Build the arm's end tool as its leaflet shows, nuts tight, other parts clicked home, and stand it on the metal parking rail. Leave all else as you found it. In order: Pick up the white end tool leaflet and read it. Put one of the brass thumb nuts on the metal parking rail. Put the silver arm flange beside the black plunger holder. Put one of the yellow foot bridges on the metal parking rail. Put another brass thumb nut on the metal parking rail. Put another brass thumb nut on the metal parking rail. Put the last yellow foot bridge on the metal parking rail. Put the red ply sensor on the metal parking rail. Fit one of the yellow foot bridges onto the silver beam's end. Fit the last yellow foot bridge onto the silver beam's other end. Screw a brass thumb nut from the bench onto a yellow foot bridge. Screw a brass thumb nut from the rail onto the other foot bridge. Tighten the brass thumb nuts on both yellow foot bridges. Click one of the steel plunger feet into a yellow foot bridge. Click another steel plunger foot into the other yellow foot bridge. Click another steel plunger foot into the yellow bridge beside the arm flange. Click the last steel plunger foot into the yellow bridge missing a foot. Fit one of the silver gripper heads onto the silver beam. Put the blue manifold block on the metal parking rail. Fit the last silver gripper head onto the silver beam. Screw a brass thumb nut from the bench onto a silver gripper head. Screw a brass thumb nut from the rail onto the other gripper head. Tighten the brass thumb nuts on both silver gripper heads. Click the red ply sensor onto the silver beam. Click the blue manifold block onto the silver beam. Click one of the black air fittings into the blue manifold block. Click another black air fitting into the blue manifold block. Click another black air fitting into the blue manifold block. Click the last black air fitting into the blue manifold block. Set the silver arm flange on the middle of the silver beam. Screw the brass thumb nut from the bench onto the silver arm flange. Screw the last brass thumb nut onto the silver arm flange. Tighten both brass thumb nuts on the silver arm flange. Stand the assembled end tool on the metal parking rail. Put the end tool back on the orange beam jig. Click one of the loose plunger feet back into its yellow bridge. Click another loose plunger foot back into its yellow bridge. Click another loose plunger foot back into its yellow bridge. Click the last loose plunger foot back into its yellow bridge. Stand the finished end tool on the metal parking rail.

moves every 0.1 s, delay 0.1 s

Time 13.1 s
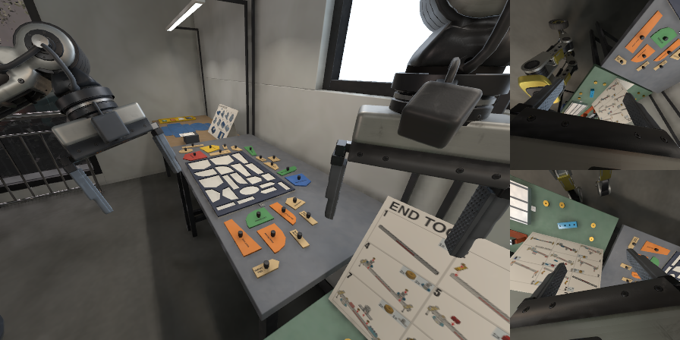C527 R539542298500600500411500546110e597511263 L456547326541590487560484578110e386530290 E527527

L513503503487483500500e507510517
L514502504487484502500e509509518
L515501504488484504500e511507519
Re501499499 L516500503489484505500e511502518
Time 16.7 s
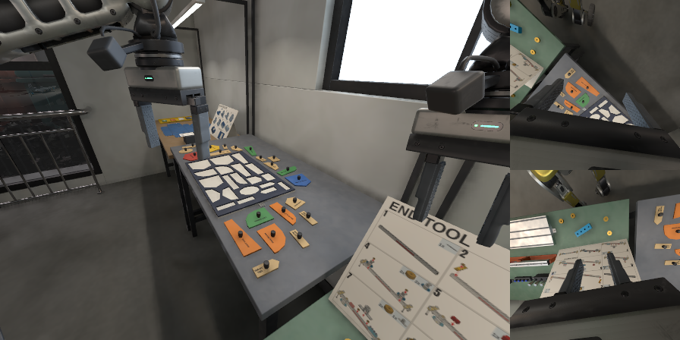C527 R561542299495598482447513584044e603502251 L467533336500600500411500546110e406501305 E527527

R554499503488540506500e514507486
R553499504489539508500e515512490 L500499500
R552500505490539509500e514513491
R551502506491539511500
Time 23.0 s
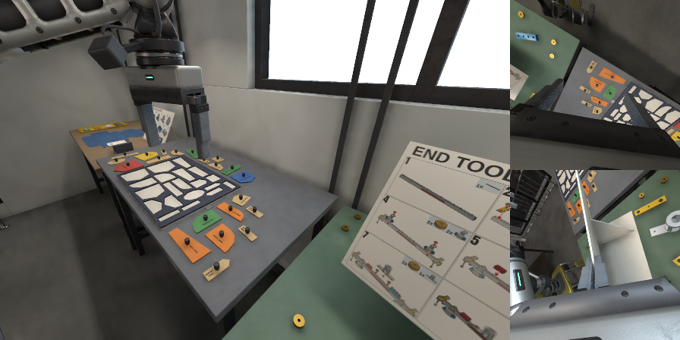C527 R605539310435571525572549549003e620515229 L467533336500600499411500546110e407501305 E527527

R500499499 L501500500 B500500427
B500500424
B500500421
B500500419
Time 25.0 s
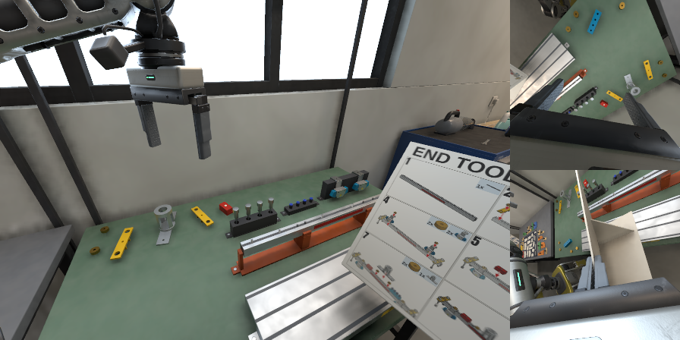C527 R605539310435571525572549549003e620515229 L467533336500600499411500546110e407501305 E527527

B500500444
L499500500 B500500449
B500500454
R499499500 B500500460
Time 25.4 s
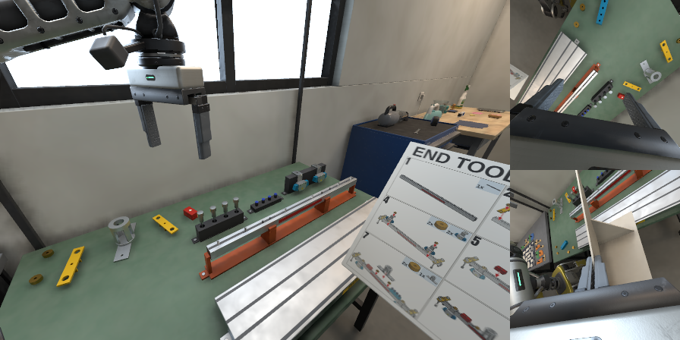C527 R605539310435571525572549549003e620515229 L467533336500600499411500546110e407501305 E527527

B500500466
R499499501 B500500471
L499500500 B500500477
B500500483
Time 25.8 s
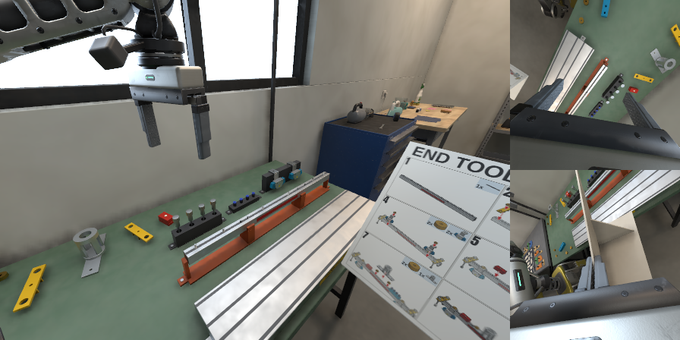C527 R605539310435571525572549549003e620515229 L467533336500600499411500546110e407501305 E527527

L499500499 B500500489
R499499500 L499500499
hold
hold
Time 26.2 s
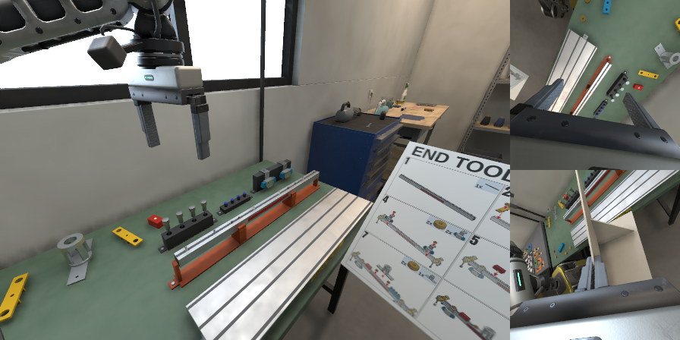C527 R605539311435571525572549549003e620515229 L467533336500600500411500546110e406501305 E527527

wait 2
E501501
E515515
E539539
E559560
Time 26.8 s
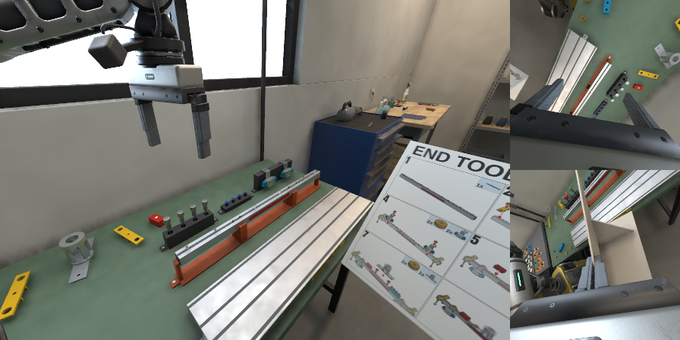C528 R606538309435571526573549548003e620515228 L468532336500600500412500547110e407501306 E528528

E561562
E542543
hold
hold
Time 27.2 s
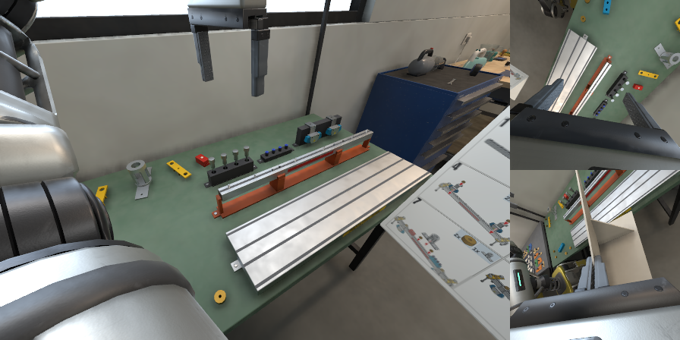C541 R621534285443571540582549530003e616511202 L493528343500600500425500566110e427497328 E541541

hold
hold
hold
hold
L494504505500498500460
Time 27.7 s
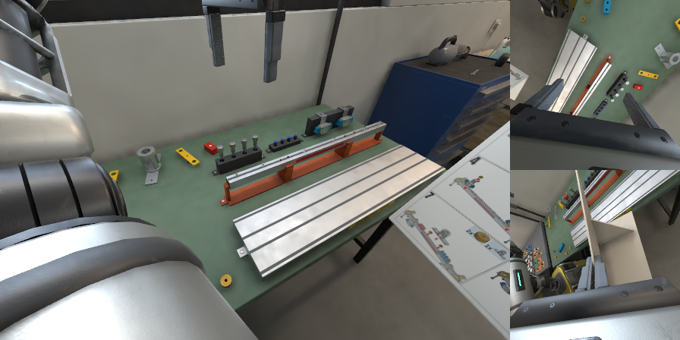C543 R622534282444571542583549528003e615510200 L496528343500600500427500568110e429497330 E543543

L487510512501495499460e490520506
L476518521502492498460e483536509
L466524529502488498476
L460528534503486498500
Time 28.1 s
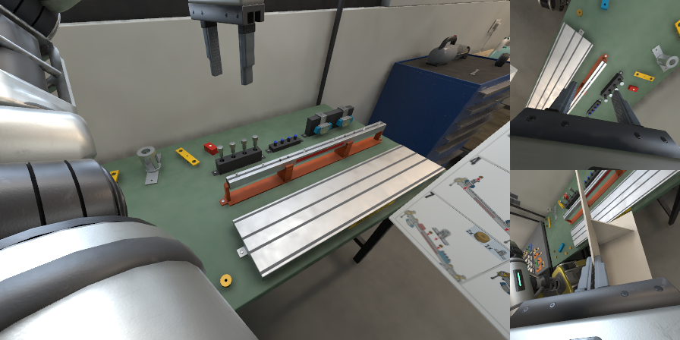C543 R622534282444571542583549528003e615511200 L489534350502600501421500561049e425505332 E543543

L459529536503485499500
L458530537503485499500
L458531538504485499500
L457531537504485499500
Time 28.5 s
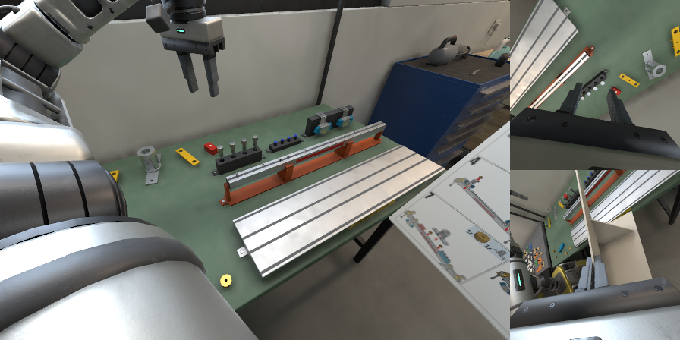C543 R622534282444571542583549528003e615511200 L471546365504600506409501542046e415522330 E543543

L457530536504485499500
L456530533504485499500
L453531530504485500500
L450532524504485500500
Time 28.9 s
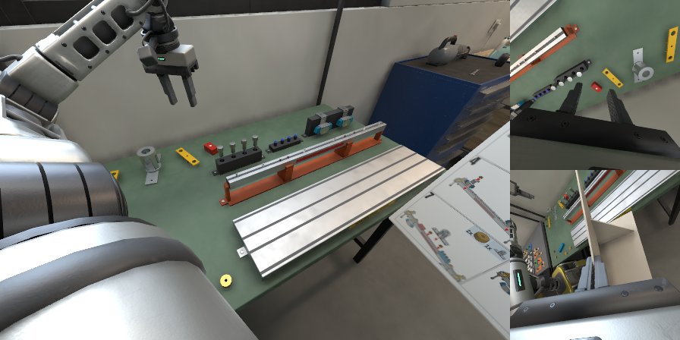C543 R622534282444571542583549528003e615511199 L452560380503599511402501521046e409536325 E543543

L449532519505485500500e485520479
L447532516505485500500e487518480
L446532515504485501500e490517482
L447532515504485501500e493516485
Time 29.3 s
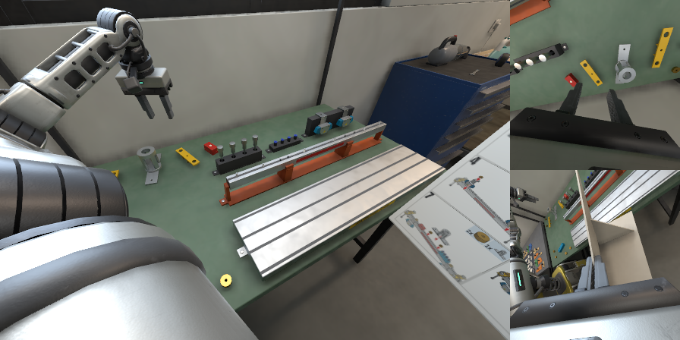C543 R622534282444571542583549528003e615510200 L430573388500598517400501499046e403545318 E543543

L447532514504485501500e494512486
L446532509504485501500e495513486
L445531503504485501500
L445531497504485501500
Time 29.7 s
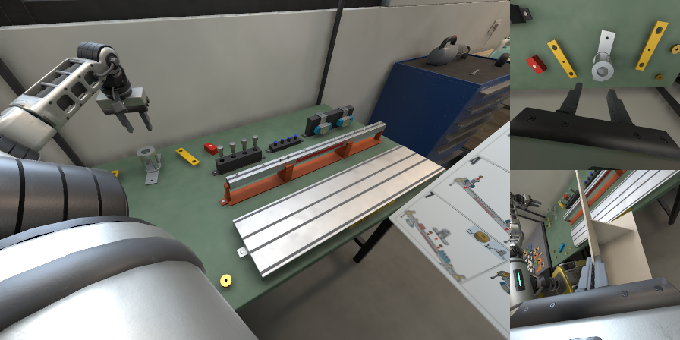C543 R622534282444571542583549528003e615510200 L407587392495598522403500477046e401551312 E543543

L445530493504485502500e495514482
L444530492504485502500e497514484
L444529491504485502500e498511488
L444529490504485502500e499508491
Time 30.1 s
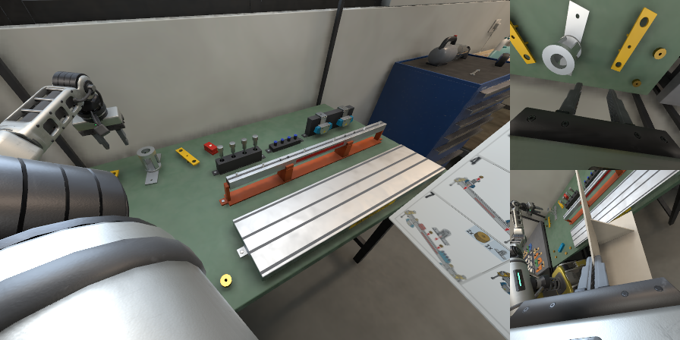C543 R622534282444571542583549528003e615510200 L383600389488596525410500456046e399556305 E543543

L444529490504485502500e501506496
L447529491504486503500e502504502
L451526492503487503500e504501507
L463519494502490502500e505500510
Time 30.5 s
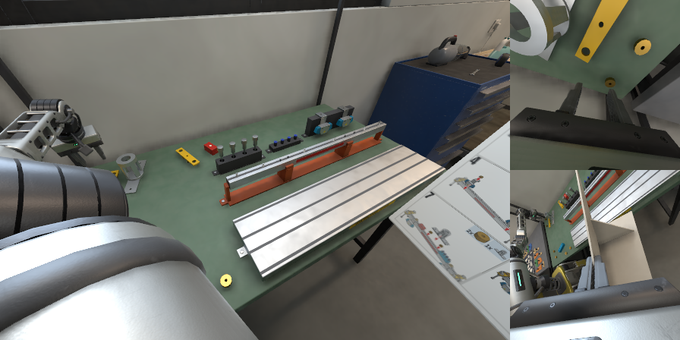C543 R622534282444571542583549528003e615510200 L360613384479594526422500437046e399559303 E543543

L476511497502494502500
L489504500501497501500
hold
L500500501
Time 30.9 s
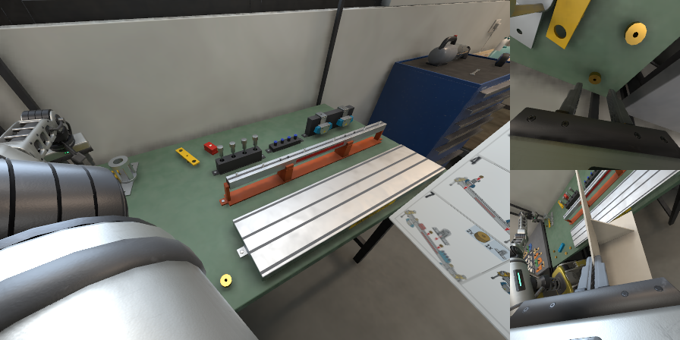C543 R622534282444571542583549528003e615510200 L351617383476594525427500431046e401558307 E543543

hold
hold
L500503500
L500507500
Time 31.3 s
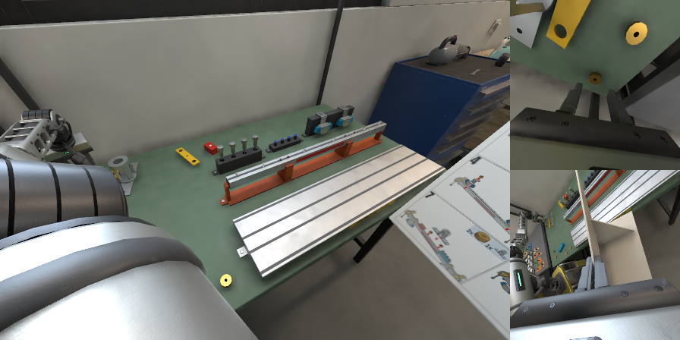C543 R622534282444571542583549528003e615510200 L351617383476594525427500431046e401558307 E543543

L501513500
L501517500
L501516500
L501513500
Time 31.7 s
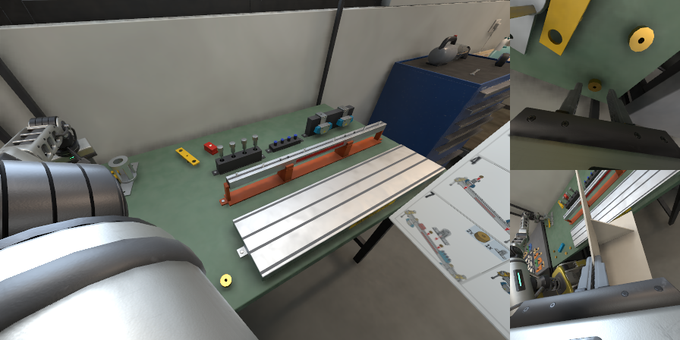C543 R622534282444571542583549528003e615510200 L351623383476594525427500431046e402560308 E543543

L500508500
L500504500
L500501500
hold
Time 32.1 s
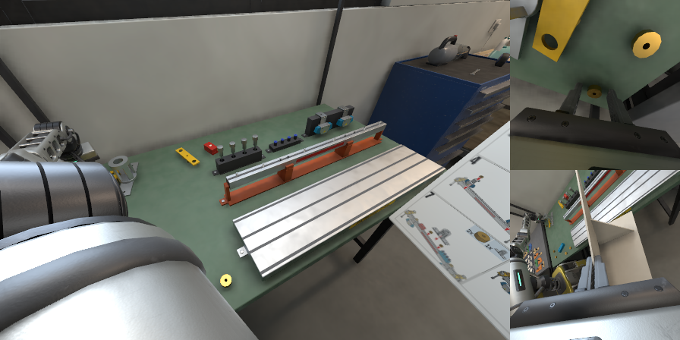C543 R622534282444571542583549528003e615510200 L352626383476594525427500431046e403561309 E543543

L500501500500500500460
L500501500500500500460
L500500500500500500460
L499500500500500500490
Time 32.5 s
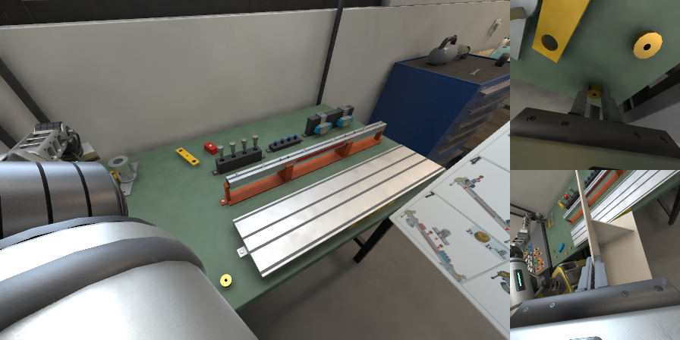C543 R622534282444571542583549528003e615510200 L352626383476594525427500431024e403561309 E543543

L500500500500500500490
L500499500500500500490
hold
hold
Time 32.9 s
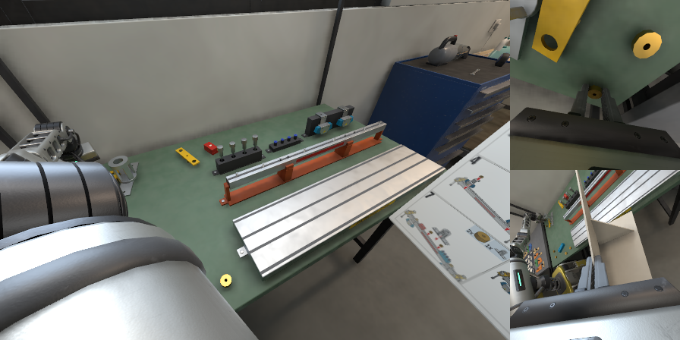C543 R622534282444571542583549528003e615510200 L352626383476594525427500431024e403561309 E543543

L500500500
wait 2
L501495500
L502489500
L507477499
L513464499500501500500e489496481
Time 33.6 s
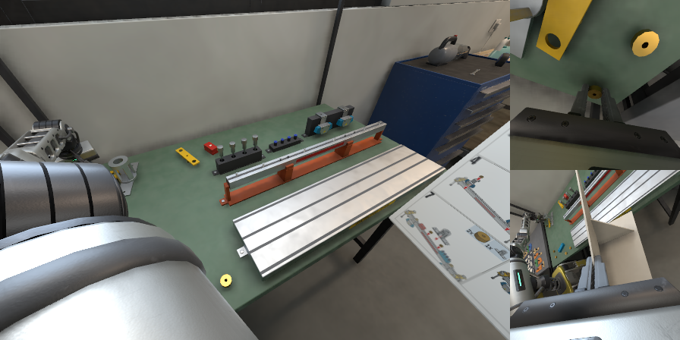C543 R622534282444571542583549528003e615510200 L352624383476594525427500431024e402560308 E543543

L520453498e489495480
L526448498500502500500e490493483
L531449498500502500500e492492487
L536455497500502499500e494493491
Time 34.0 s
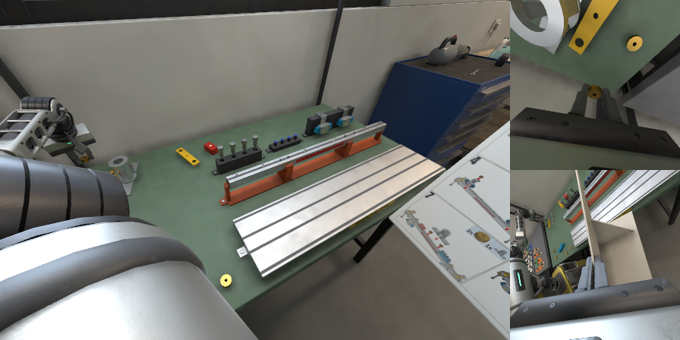C543 R622534282444571542583549528003e615510200 L360606382476593526426500433024e397558300 E543543

L545468497500502499500e497499493
L553483497499502500500e500504495
L559494496499502500500e501506497
L563498496500502499500e502505500
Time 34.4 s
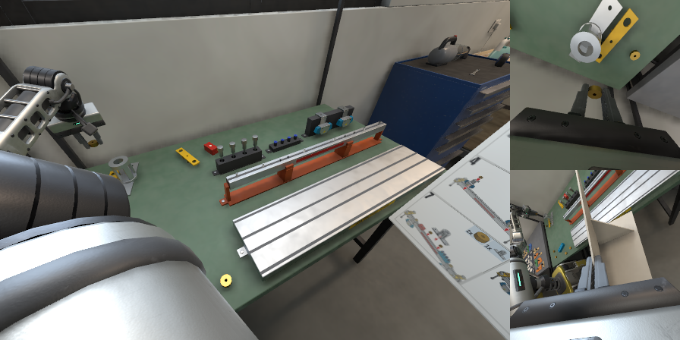C543 R622534282444571542583549528003e615510200 L378591381476593527424499435024e396558296 E543543

L565500495500502499500e503504504
L565501496499502499500e503500509
L565501496499502499500e504497515
L565500496500502499500e503488519
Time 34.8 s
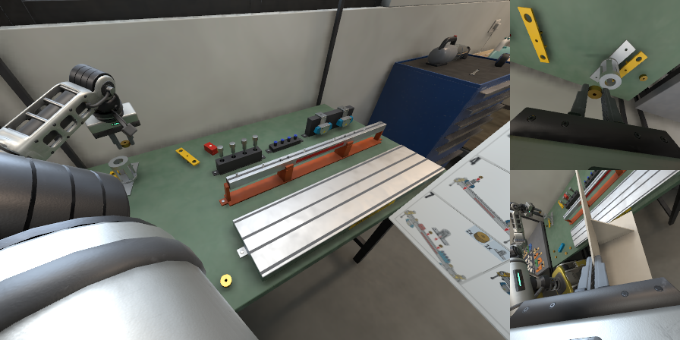C543 R622534282444571542583549528003e615510200 L405591379477593528423499437024e397559298 E543543

L565500496500502499500e503479524
L565501495499502499500e505472529
L565501495499502499500e510465535
L565501495500502499500e517464539
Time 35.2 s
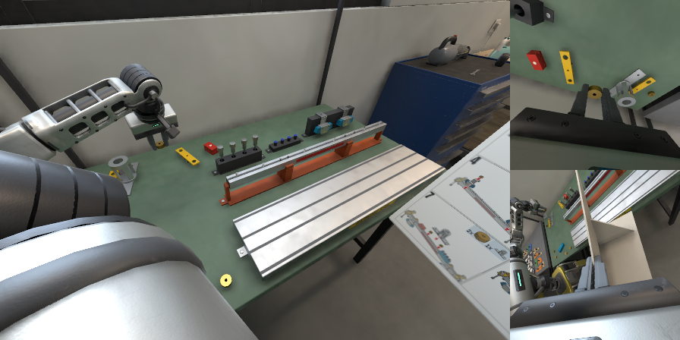C543 R622534282444571542583549528003e615510200 L432591377478593528421499439024e398551308 E543543

L565501495500502499500e525466542
L565500496500502499500
L565500496499503499500
L564500495
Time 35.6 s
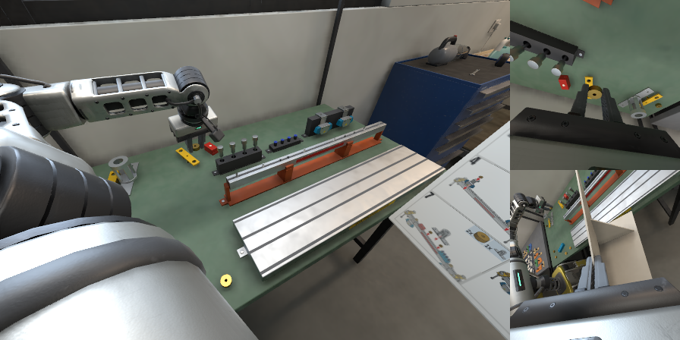C543 R622534282444571542583549528003e615510200 L460591375479593529419500441024e408536325 E543543

L564500495500502499500
L564500495500502499500
L564499495500502500500
L564499496500502500500
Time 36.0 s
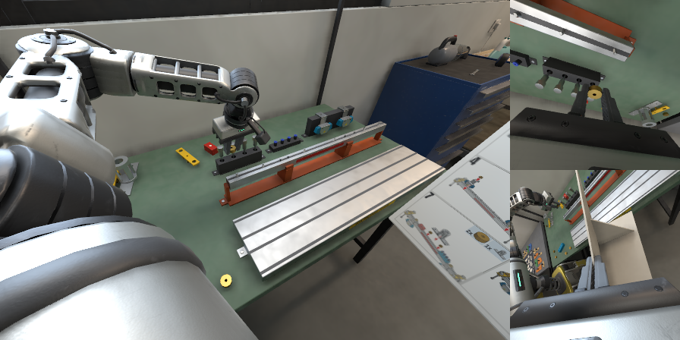C543 R622534282444571542583549528003e615510199 L484591373480594529418500443024e430525340 E543543

L563499496500502499500
L563500495500502499500
L563500495500503499500
L564500495e561497498
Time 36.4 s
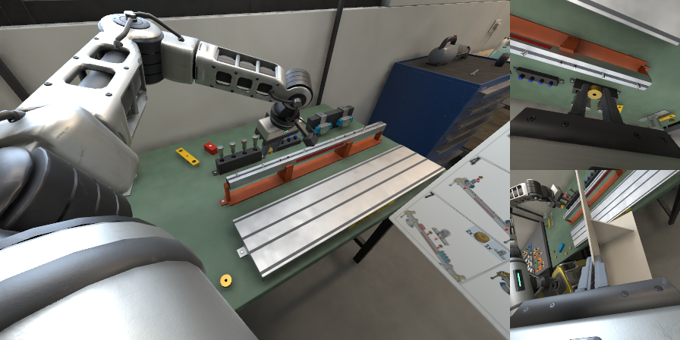C543 R622534282444571542583549528003e615510200 L511591371480594529416499445024e456521347 E543543

L563499495501502500500
L562500495501502500500
L559506496500503499500
L554515497
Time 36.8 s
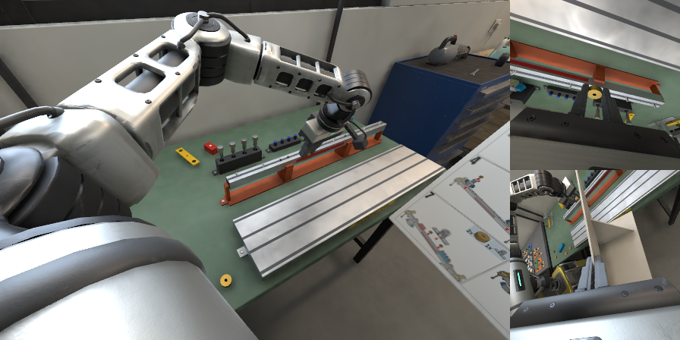C543 R622534282444571542583549528003e615510200 L542591369481594530415499448024e483521345 E543543

L545529497501502500500
L536541498501502500500
L526546499501502499500
L518544500501502499500
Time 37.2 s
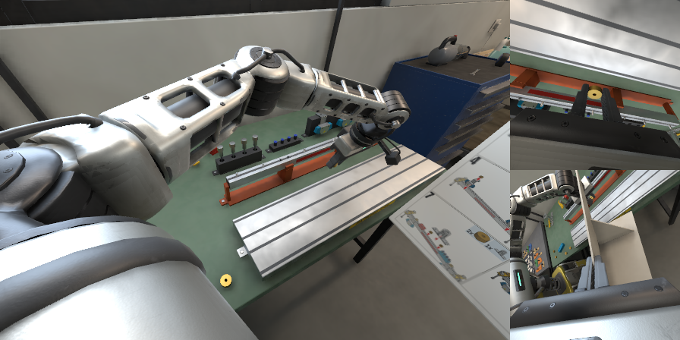C543 R622534282444571542583549528003e615510200 L562603367482594530413499450024e504532336 E543543

L510535501
L504524502
L501513502
L500506501
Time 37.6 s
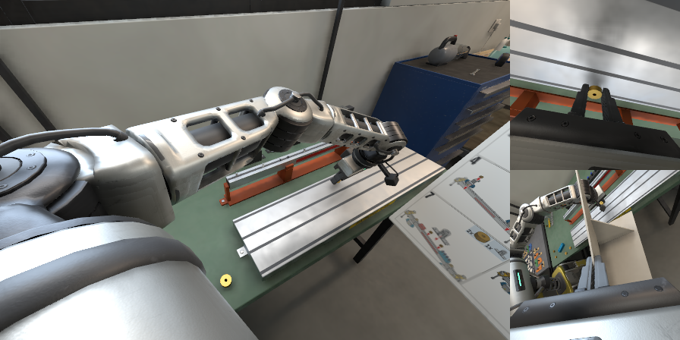C543 R622534282444571542583549528003e615510200 L568618367483594531412500452024e512543329 E543543

L499502500
hold
L499500501
hold
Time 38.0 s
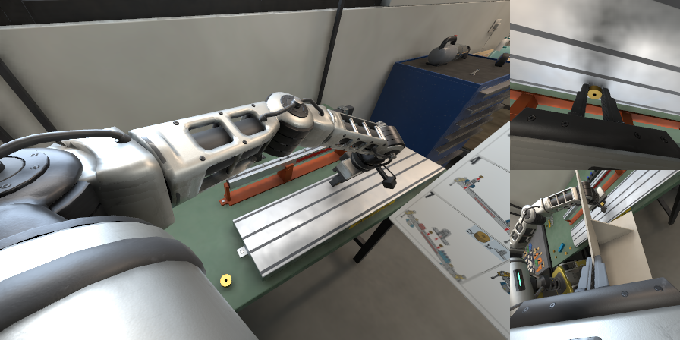C543 R622534282444571542583549528003e615510200 L568619367483594531412500452024e512544328 E543543

hold
L500500499500500500514
L500500499500500500509
L500500500
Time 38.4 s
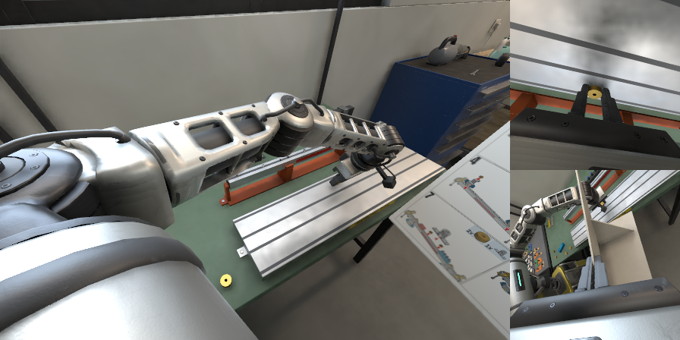C543 R622534282444571542583549528003e615510200 L568619367483594531412500452024e512544328 E543543

hold
hold
L500496500
L499490500
L497480500
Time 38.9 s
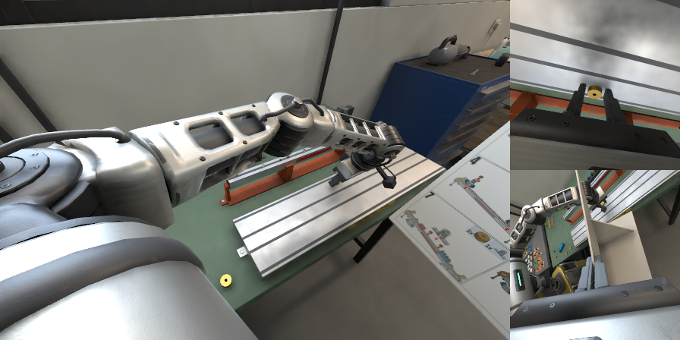C543 R622534282444571542583549528003e615510200 L568619367483594531412500452033e512544328 E543543

L494471500499501500515
L485463501498501500500
L475461501498501499500
L461469501498501499500
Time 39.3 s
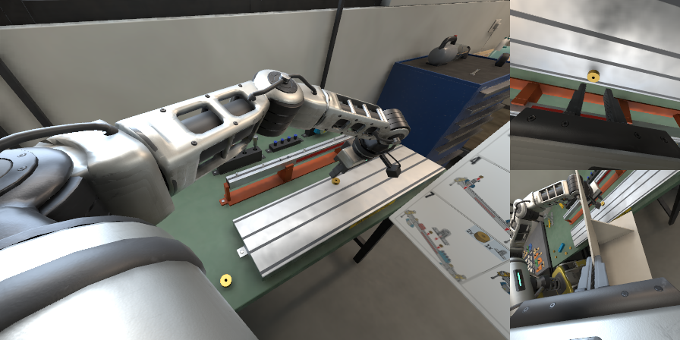C543 R622534282444571542583549528003e615510200 L565607367484594530412500453033e506535334 E543543

L450480501497501499500
L441491501496501499500
L437497501496502499500e435488517
L435501501497502499500e434492511
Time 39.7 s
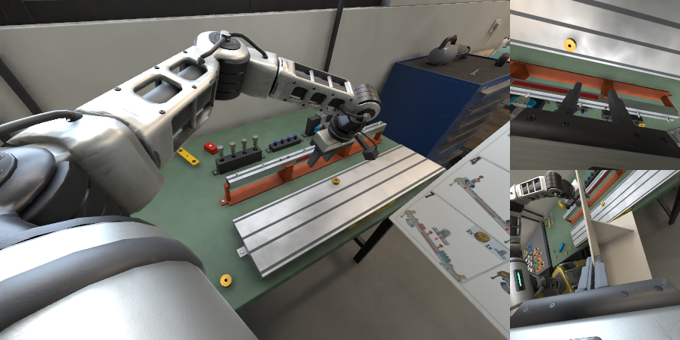C543 R622534282444571542583549528003e615510200 L545598368486595527411500455048e483526345 E543543

L435501501497501499500e435497505
L435501501496501499500e435501499
L435501501496502499500e433502492
L435501501497502499500
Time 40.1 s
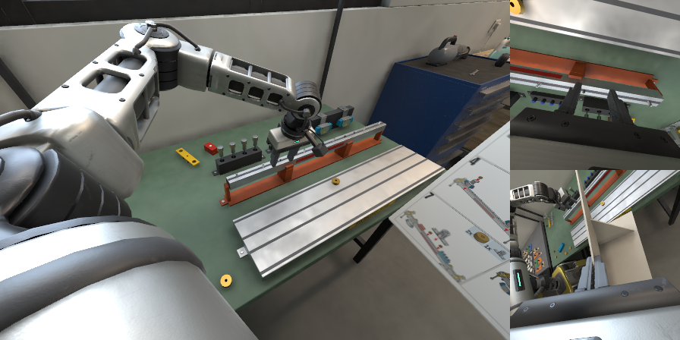C543 R622534282444571542583549528003e615511200 L518598368489597523410500457048e455524347 E543543

L435501500497501499500
L435501501497501500500
L436501501497501500500
L436500501497502499500
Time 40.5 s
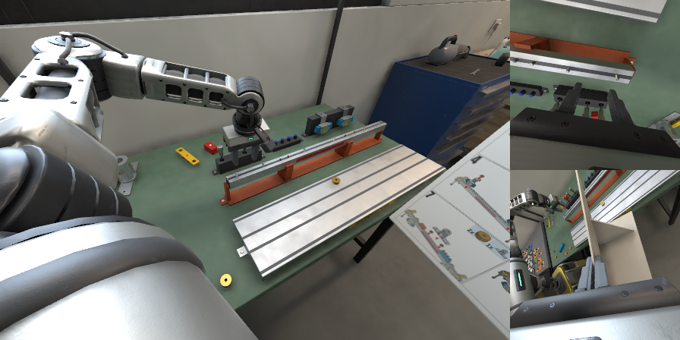C543 R622533282444571542583549528003e615510200 L490597368492598519409500459048e427528339 E543543

L436500501497502499500
L436500501497501499500
L436501501497501500500
L436500501497502500500
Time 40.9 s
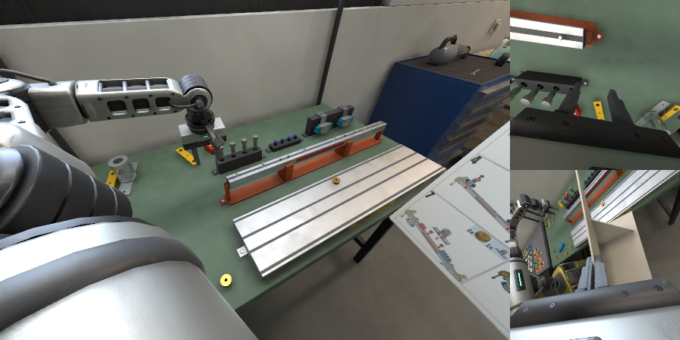C543 R622534282444571542583549528003e615510200 L463598368494599515408501462048e405537321 E543543

L435500501497502500500e479516461
L436500501497501499500e484515464
L437501501497501499500e488511469
L436501500497502500500e491506475
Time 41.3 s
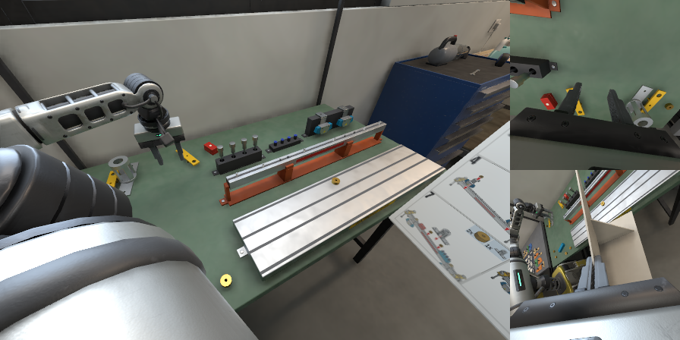C543 R622534282444571542583549528003e615510200 L435598369496599511407500464048e395545304 E543543

L436500501497502500500e494504481
L436500501497502499500e496502487
L437502501497502499500e498501493
L442510501497502500500
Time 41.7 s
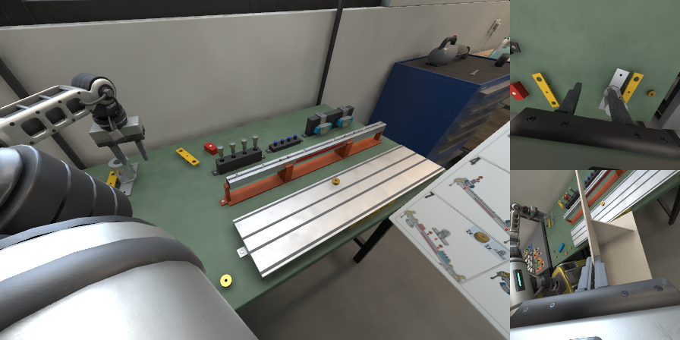C543 R622534282444571542583549528003e615511200 L408598369498600506406500466048e392547295 E543543

L449519501498502500500
L459532501498502500500
L468540501498501500500e505507511
L479535501498501500500
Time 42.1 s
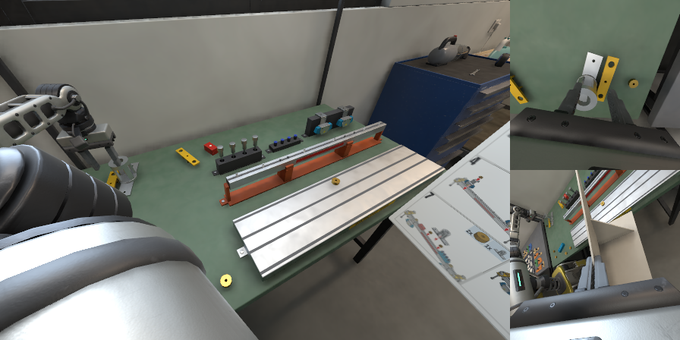C543 R622534282444571542583549528003e615511200 L387604369500600503405501468048e393547296 E543543

L482539496
L484540495
L496508505499500500503
hold
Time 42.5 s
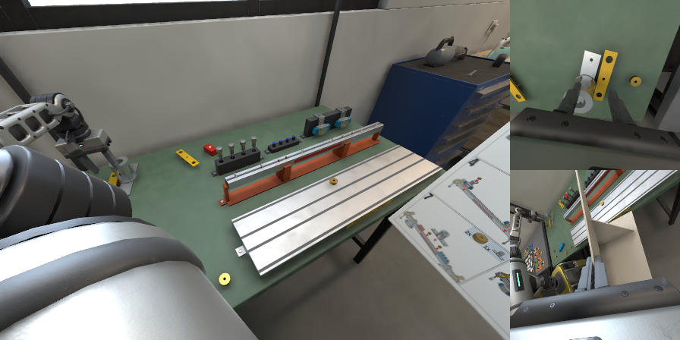C542 R622535282443571542582549529003e614511202 L381608372506600506404508471050e392549301 E543543

hold
L500507499498499505496
hold
L498506499
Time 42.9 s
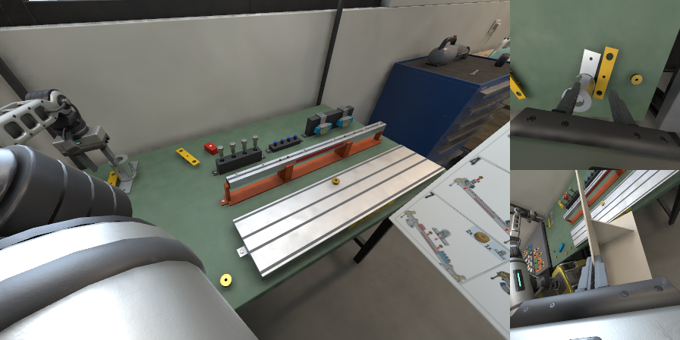C543 R622534282444571542583549528003e615511200 L382608372507600507405509471049e393548299 E543543

L498503499
L499499500498498502500
L500493501498493502500
L502489504499486502535
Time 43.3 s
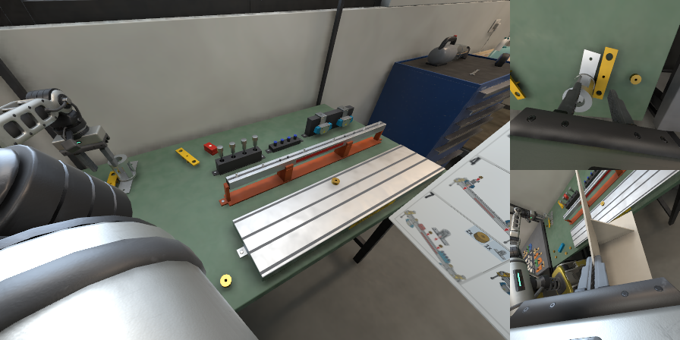C543 R622534282444571542583549528003e615511200 L382607371506600505405507470049e393547298 E543543

L504490506498476502500e503500506
L504495507498469501500
R500500500 L504498508498464501500
L503499508497462501500
